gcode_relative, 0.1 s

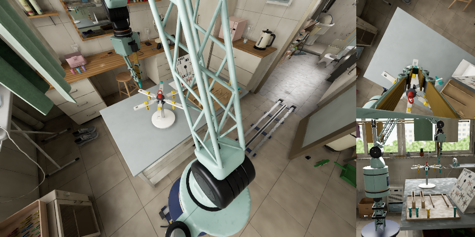R 752 -65 1191, -3 -2 -100, 39 -92 1, 19. Base. Camera 39 163 1643, 48 -38 -79, -62 -78 0

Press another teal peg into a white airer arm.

G91 G1 X0.4 Y0.6 Z-5.7 A0.0 B0.0 C0.0 S0.0
